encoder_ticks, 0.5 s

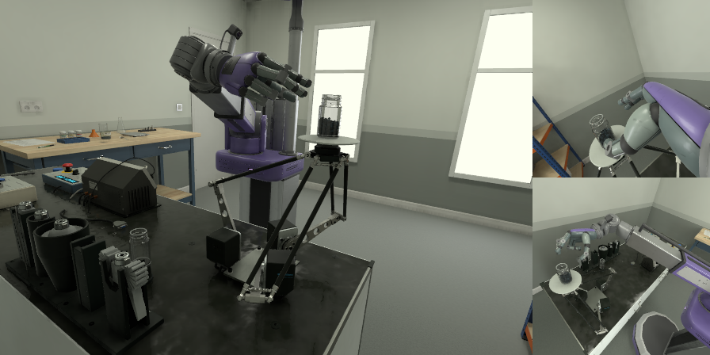R joints -26 105 238 67 -67 -3, 647 531 409, -51 73 -45, 75 63 19, 68, tips 15 6 122, 24 89 123, 6 89 123, -8 31 78, -18 32 70. Torso joints 680. Camera 1115 765 400, -82 -50 -27, -53 85 4
1748,3243,238,2814,1287,2017,68,15,6,122,24,89,123,6,89,123,-8,31,78,-18,32,70,680

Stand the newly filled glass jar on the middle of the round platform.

1781,3266,252,2820,1248,2027,69,15,5,122,24,89,123,6,89,123,-8,31,77,-18,32,70,680
